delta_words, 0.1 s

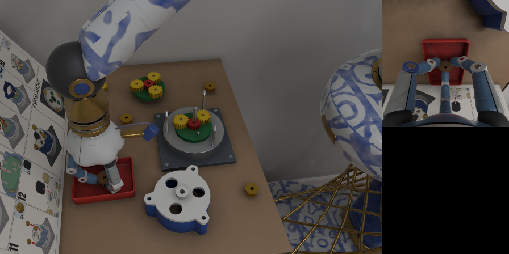R -132 543 346, 0 100 1, -35 1 -94, 24, tips 0 -20 146, 18 10 146, -17 10 146. Base. Camera 565, 4 75 66, 100 -5 0

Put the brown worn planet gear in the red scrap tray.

R right 0 tipaway 0 close 15t500503499i495498498m504497498 B500500500
